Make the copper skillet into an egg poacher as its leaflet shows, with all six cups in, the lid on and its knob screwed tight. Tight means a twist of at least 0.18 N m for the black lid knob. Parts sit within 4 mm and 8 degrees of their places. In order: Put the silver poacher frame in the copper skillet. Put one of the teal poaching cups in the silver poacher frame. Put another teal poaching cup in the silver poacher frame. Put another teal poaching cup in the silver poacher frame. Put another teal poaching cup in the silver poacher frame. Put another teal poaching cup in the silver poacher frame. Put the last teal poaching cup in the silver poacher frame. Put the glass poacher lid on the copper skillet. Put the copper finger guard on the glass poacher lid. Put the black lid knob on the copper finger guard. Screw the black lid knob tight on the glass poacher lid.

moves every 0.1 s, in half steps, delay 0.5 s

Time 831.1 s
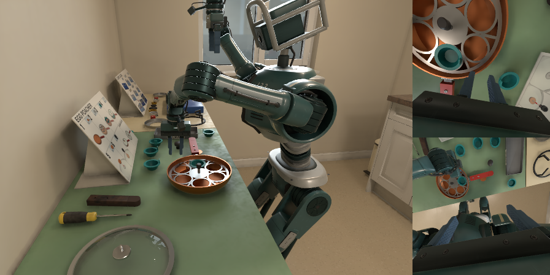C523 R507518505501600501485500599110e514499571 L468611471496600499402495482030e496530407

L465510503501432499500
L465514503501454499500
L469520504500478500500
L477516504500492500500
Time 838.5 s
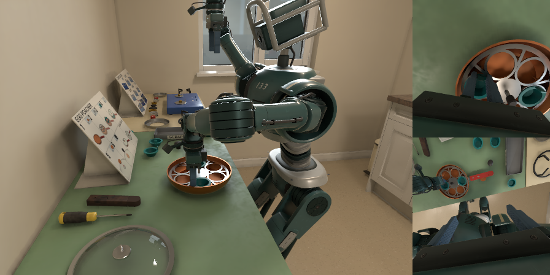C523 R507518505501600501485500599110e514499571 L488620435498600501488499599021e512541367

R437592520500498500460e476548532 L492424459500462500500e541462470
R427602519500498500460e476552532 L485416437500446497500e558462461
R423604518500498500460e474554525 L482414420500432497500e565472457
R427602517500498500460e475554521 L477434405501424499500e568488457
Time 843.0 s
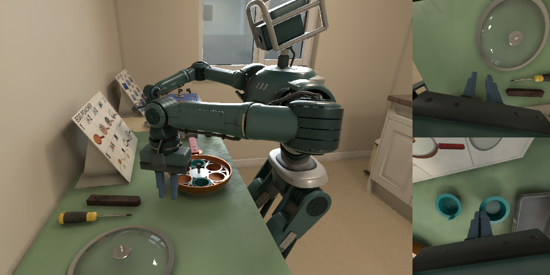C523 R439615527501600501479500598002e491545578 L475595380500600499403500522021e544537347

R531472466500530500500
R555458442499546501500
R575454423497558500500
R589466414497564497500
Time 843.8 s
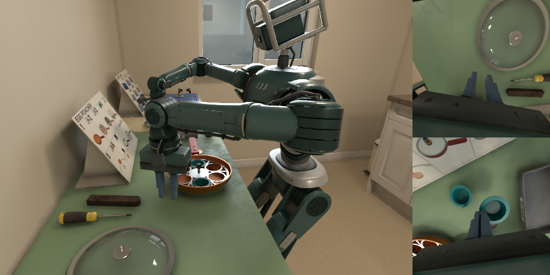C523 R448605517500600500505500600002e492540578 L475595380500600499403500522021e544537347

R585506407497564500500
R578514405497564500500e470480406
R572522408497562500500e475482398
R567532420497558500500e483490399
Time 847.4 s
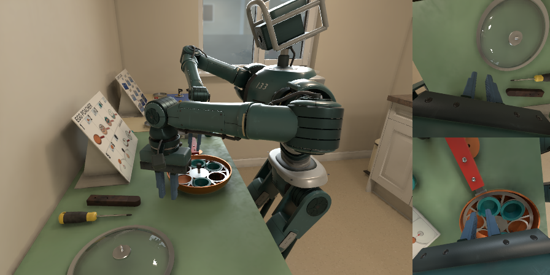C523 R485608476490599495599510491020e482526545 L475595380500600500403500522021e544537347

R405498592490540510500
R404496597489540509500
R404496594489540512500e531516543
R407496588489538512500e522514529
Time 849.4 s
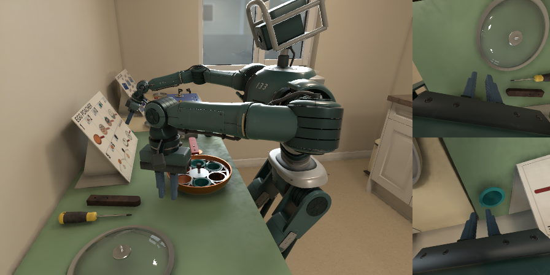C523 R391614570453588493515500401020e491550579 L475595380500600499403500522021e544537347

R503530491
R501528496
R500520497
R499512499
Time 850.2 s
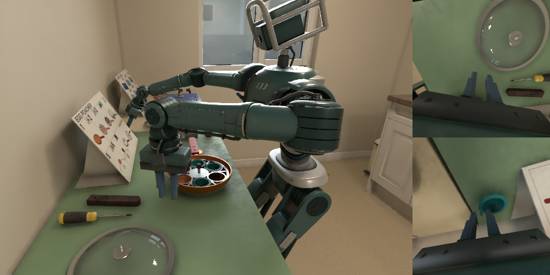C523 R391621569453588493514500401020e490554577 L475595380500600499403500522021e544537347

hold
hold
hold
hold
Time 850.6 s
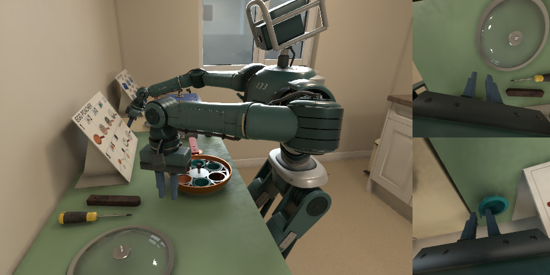C523 R391622569453588493514500401020e489555576 L475595380500600499403500522021e544537347

hold
R500496500
R500474500
R501452501e503470506
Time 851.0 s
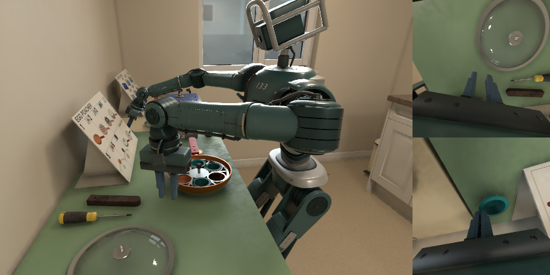C523 R391622569453588493514500401003e489555576 L475595380500600499403500522021e544537347

R500448500
R501456499
R500476500
hold
R500500500
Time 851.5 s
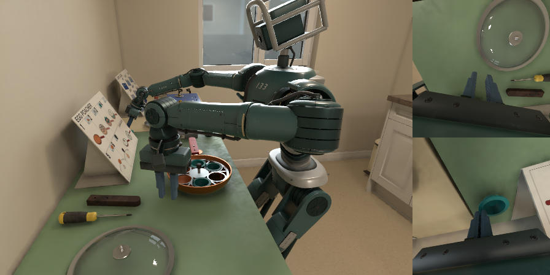C523 R391620569453588493514500401002e490554577 L475596380500600499403500522021e544537347

hold
R503496500
R513484495500492500500
R531470493500482500500
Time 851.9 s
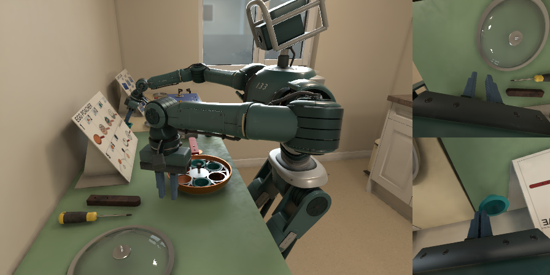C523 R391610569453588493514500401002e491548578 L475595380500600499403500522021e544537347

R569472502500472500500
R604486509500464500500
R619498490497458500500
R616502458497454500500
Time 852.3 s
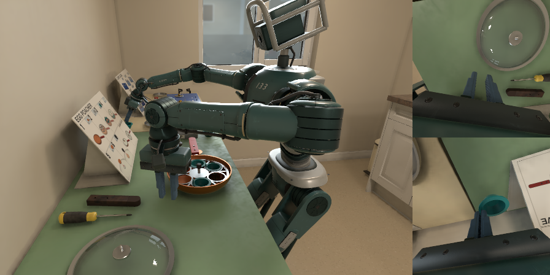C523 R392610568453588493515500401002e491548578 L475595380500600499403500522021e544537347

R591500418499454499500
R567496387499456499500e513494507
R557498375500458497500
R555500374500458500500
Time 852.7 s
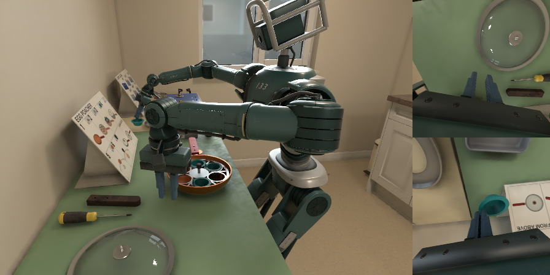C523 R409605569455588483537501407002e503546591 L475595380500600500403500522021e544537347

R557504375500460500500
R558504374499460499500
R557500375499460499500e459486470
R555498376497460500500e453480462
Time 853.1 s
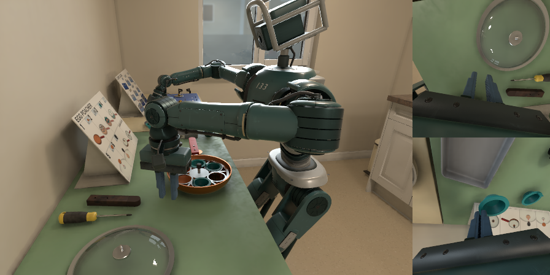C523 R427605550463587468565500424002e515547599 L475596380500600499403500522021e544537347

R554498378499460501500e449484455
R554500381500462500500
R553498379499462499500
R551498375499460499500
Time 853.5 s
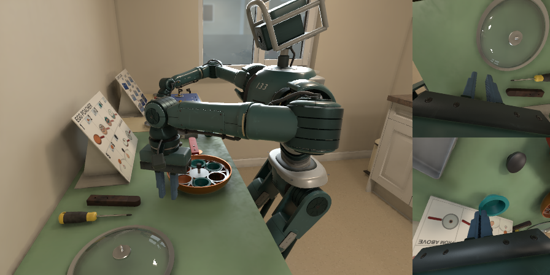C523 R440605522475588459585500448002e510546596 L475595380500600499403500522021e544537347

R553500377499460501500
R556502382499462501500e448494415
R550510394499466499500e453500412
R542520408499472499500e462508421
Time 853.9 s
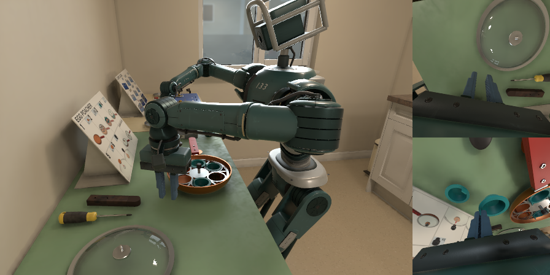C523 R452605496488587453597500475002e499542586 L475596380500600499403500522021e544537347

R532528437497484500500
R517528467499494501500
R507518490
hold
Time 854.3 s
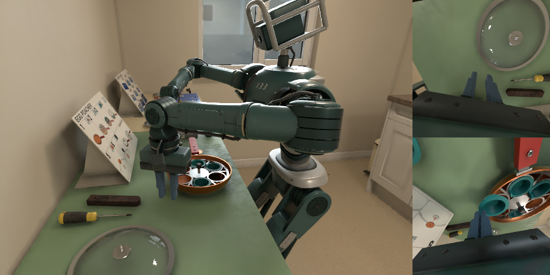C523 R464605469502587451600500504002e486541568 L475595380500600499403500522021e544537347

R499502501
hold
R500502500
R503510500
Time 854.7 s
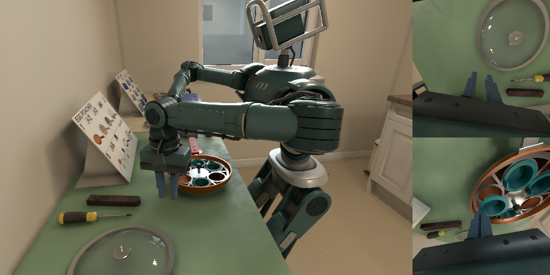C523 R470611457508587451599500515002e480543555 L475595380500600499403500522021e544537347

R504520498499500501500
R501528499
R499532499
R497526500
R499516501
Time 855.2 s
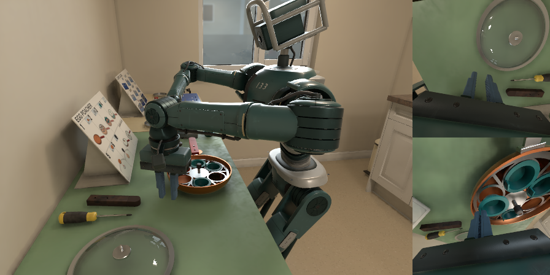C523 R470612457507587451599500515002e480544555 L475595380500600499403500522021e544537347

hold
hold
R503504503
R502504504
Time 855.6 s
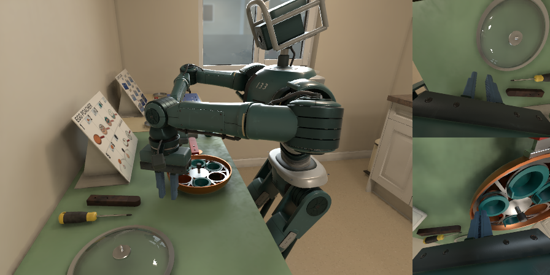C523 R470618457507587451599501515002e479547554 L475595380500600499403500522021e544537347

R502504504
hold
hold
R501504501501500501515
R501504501501500501508
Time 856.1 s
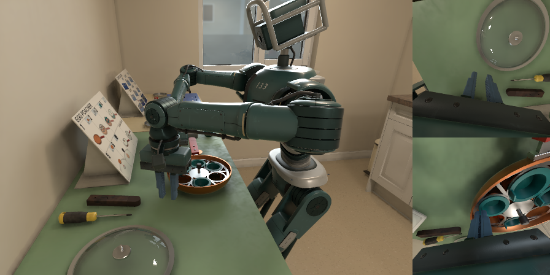C523 R470619457507587450599501515002e479548554 L475595380500600499403500522021e544537347

hold
hold
R500494500
R499476501
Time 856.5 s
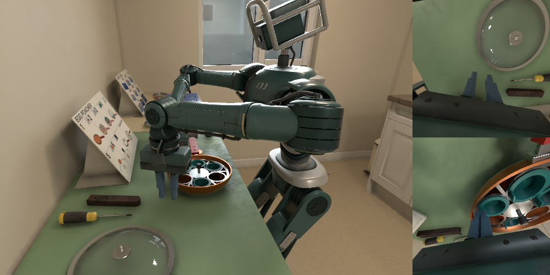C523 R470619457507587451599501515003e479548555 L475595380500600499403500522021e544537347

R493460507503504497500
R480464530511526488500
R465476555521550478520
R456490576527568474500e513462518
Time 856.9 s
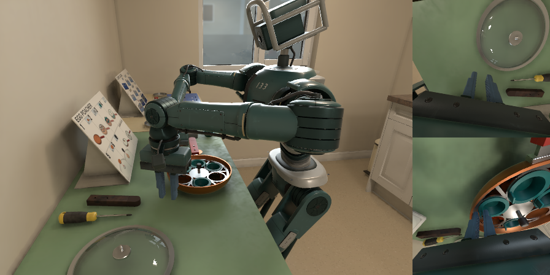C523 R470620458506587451599501515010e479548554 L475595380500600499403500522021e544537347

R455498589532576472500e515458516
R456500593532580475500
R458500595532582481500
R455502592532584486500
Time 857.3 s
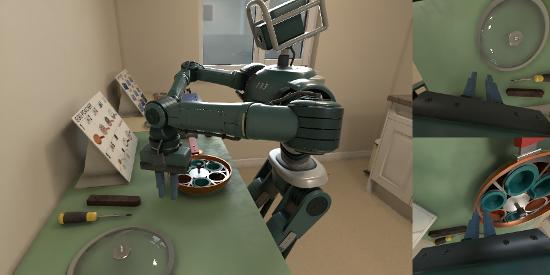C523 R467613462505589455600495501010e480544556 L475595380500600499403500522021e544537347

R452502586531584491500
R455504581527576495500
R460506575523562499500
R472514559514538500500
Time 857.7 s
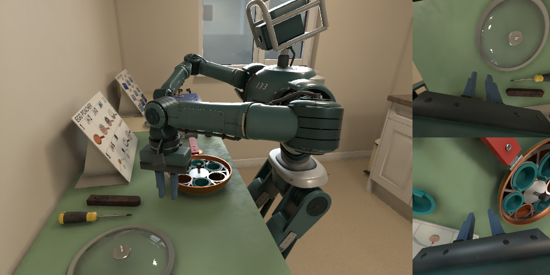C523 R457612481503597474581483444030e483536560 L475595380500600499403500522021e544537347

R482520540507516501500e500520514
R491516522e499520513
hold
hold
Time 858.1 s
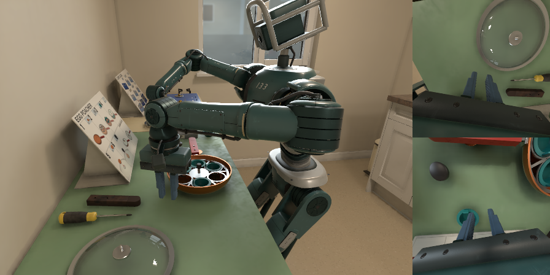C523 R447612500500600495534495406030e485531562 L475595380500600499403500522021e544537347

hold
R500512497500498500500
R500524497
R501532499500498500500
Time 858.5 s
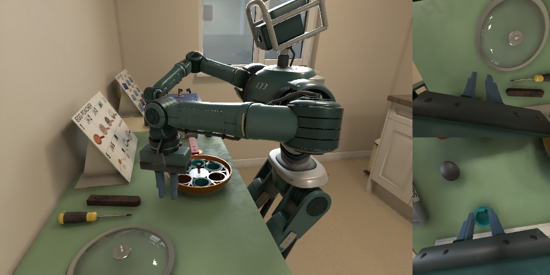C523 R443616508499600499522500402030e485533564 L475595380500600499403500522021e544537347

R500530500
R500520500
R501512499
hold
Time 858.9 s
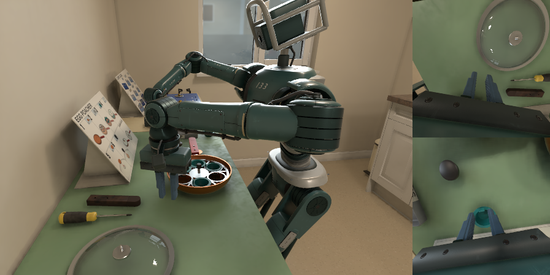C523 R444617507499600500523500403030e485534564 L475595380500600499403500522021e544537347

hold
R500500500500500500470
hold
hold
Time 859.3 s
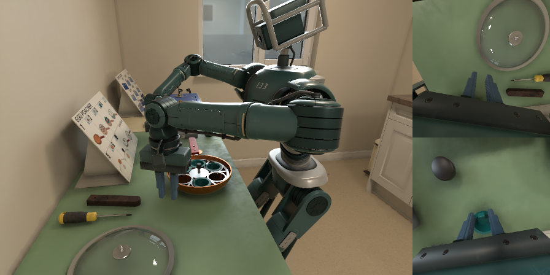C523 R444623507499600500523500403030e484537563 L475595380500600499403500522021e544537347

hold
hold
hold
R500496500
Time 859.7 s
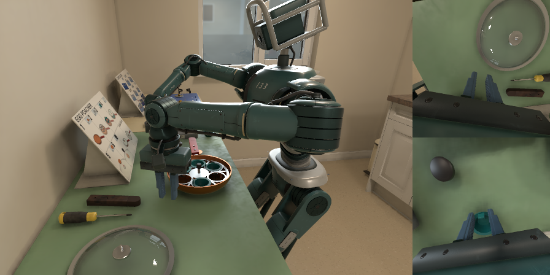C523 R444623507499600500523500403026e484537563 L475595380500600499403500522021e544537347

R499476501
R499454501
R500446500
R503454500
R501472499
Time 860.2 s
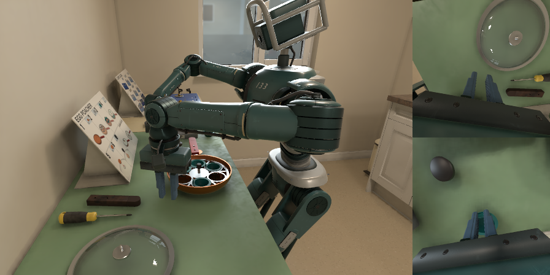C523 R444623507499600500523500403013e484537563 L475595380500600499403500522021e544537347

hold
hold
hold
R505494491500482500500
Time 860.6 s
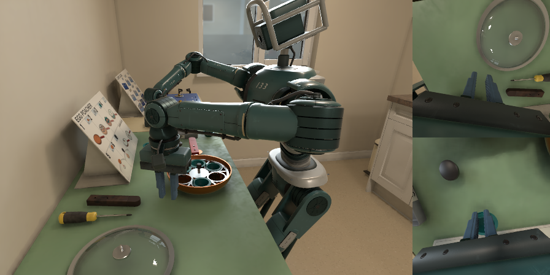C523 R444615507499600499523500403013e485534564 L475595380500600499403500522021e544537347

R511486480500462500500
R516480463500438500500
R520480450500420500500e491492472
R522486444500412500500
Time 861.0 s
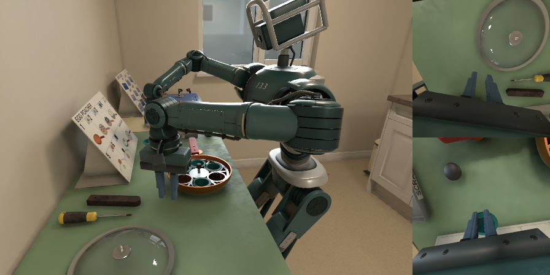C523 R444612507499600499523500403013e486532565 L475595380500600499403500522021e544537347

R524492443500412500500
R524496443500410500500
R524498443500410500500
R526500443500410500500e486504459
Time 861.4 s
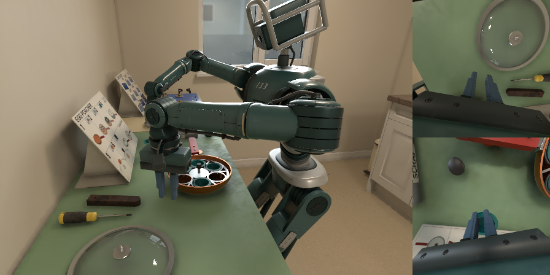C523 R447608501499600499556500417013e485532563 L475595380500600499403500522021e544537347

R526500440500410500500e487502458
R526500440500410500500e489506457
R526500440500410500500
R528500438499410501500
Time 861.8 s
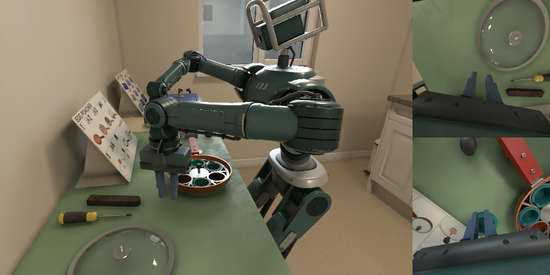C523 R452607489500600499596500471013e483532556 L475595380500600499403500522021e544537347

R528498435499410501500
R528500435500412500500
R526502437500410500500
R525502438500410500500e497510448
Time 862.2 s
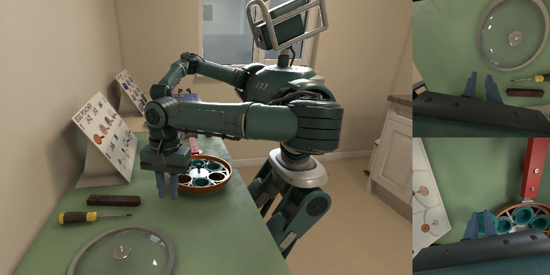C523 R458607476500600500592500538013e480533546 L475596380500600499403500522021e544537347

R525504438500414500500e500508445
R526516437500432500500
R526526437499452499500
R519526447497474500500
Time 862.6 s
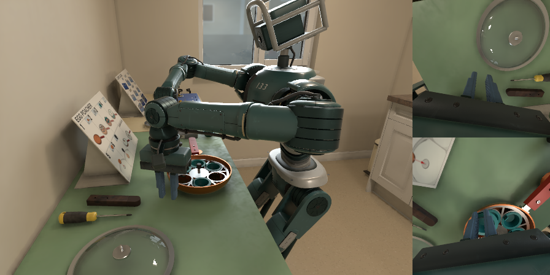C523 R464607462500600500548500588013e478536536 L475595380500600499403500522021e544537347

R513522463499490501500
R506512481
hold
R500500500
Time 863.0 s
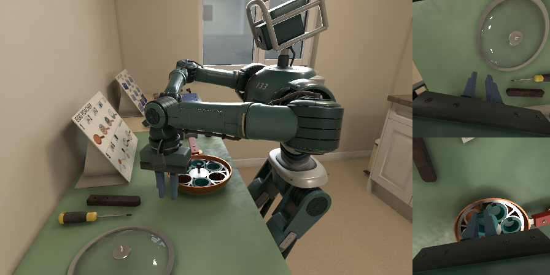C523 R470609448500600500492500600013e477539523 L475595380500600499403500522021e544537347

hold
R500502500
R500510500
R499520501
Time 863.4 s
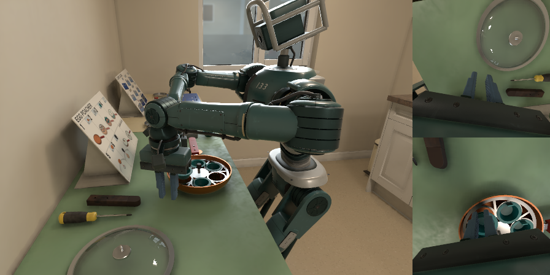C523 R472613441500600499484501599013e478542515 L475596380500600499403500522021e544537347

R499530501
R499532499
R499526499
R500518500
hold
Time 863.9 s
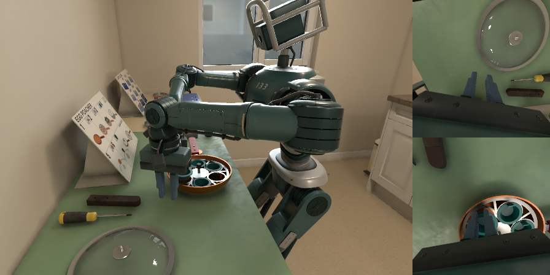C523 R472614441500600499484501599013e478543515 L475595380500600499403500522021e544537347

hold
hold
R499504507
R495506514
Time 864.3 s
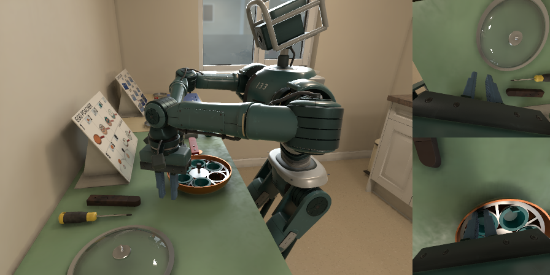C523 R472620441500600499484501599013e478546514 L475595380500600499403500522021e544537347

hold
hold
hold
R495506509
R491506513
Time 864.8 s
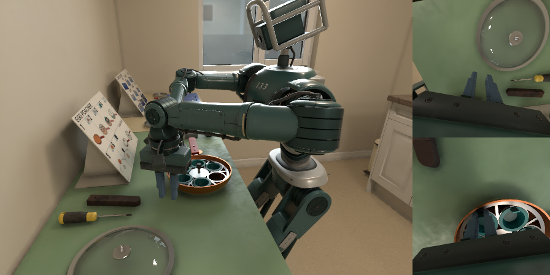C523 R472621442500600499484501599013e478547515 L475595380500600499403500522021e544537347

hold
hold
hold
R496506507501498501514
R496506507501498501508
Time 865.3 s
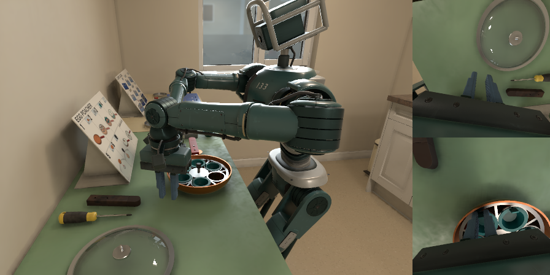C523 R471621443500600499484501599013e477547516 L476596379500600500403500522021e544537347

R496504504
R499502501
R499490501
R497470500
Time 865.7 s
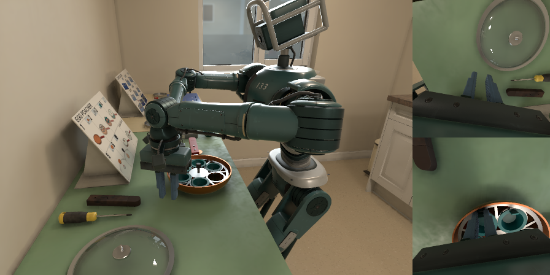C523 R470621444501600499484501599013e477547517 L475595380500600499403500522021e544537347

R502456516499500499500
R513458548500502497500
R520472584500506494509
R522486608500506492500e501480605
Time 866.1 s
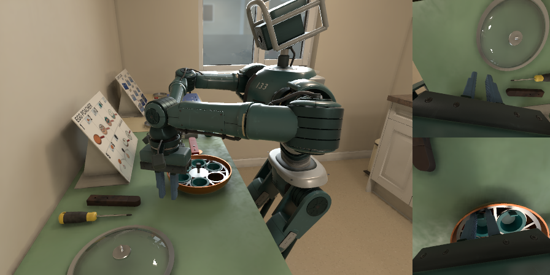C523 R470621444500600499484501599021e477547517 L475595380500600499403500522021e544537347

R524498621500506492500
R525504625503508491500
R525504625503508491500
R527502624501506490500
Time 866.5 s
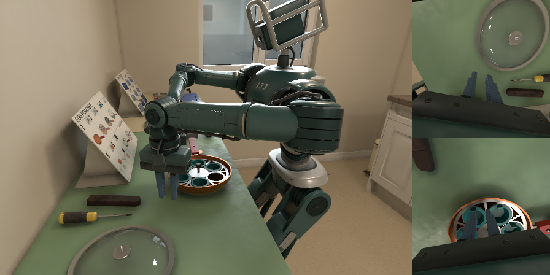C523 R471613452501600499485501599021e477542523 L475595380500600500403500522021e544537347

R530502624501506490500e550502616
R531506628503506491500e563502614
R531508631503508491500
R528506631503508491500
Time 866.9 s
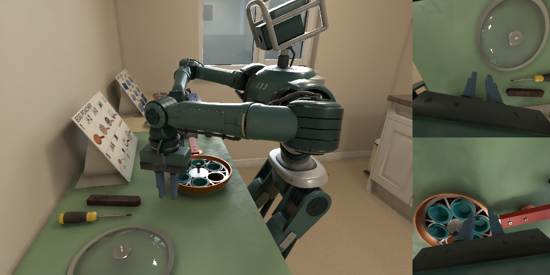C523 R476612478507600499490502600030e478540548 L475595380500600500403500522021e544537347

R526504631503506491500
R526500631503506491500
R524498629503506491500
R522496622503506491500
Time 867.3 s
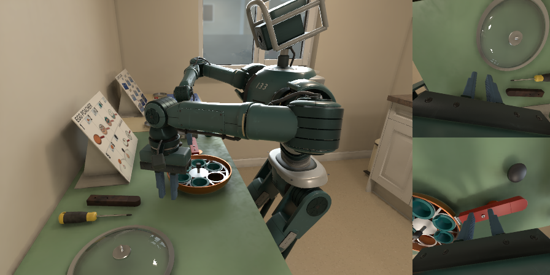C523 R483613505513599499495502600030e489541574 L475595380500600500403500522021e544537347

R522496617503506491500
R523498612504506493500
R521506594503504494500
R515518569
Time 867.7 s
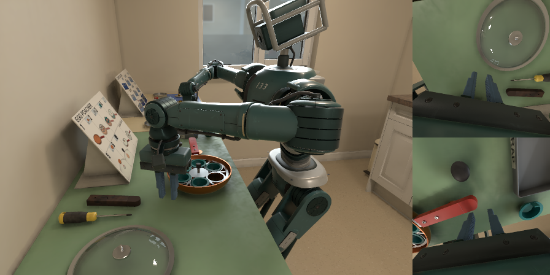C523 R489613533519598498501502600030e512546597 L475595380500600500403500522021e544537347

R508518541503500497500
R503510517
hold
hold
